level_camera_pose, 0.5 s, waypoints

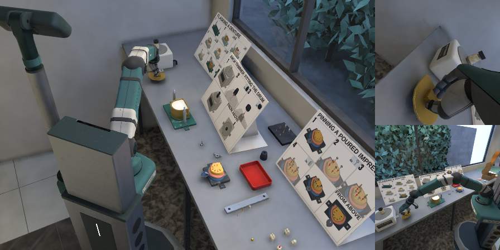R -171 1092 1697, 23 97 5, -20 0 98, 16, tips 18 33 123, 19 65 126, 4 63 123. Base. Camera 1940, 0 66 75, 100 0 0
R457773674523597505480500598016t500500500i500500500m500500500 B500500500

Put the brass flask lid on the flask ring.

R457774674523597505480500598001t502531486i501472488m500498500
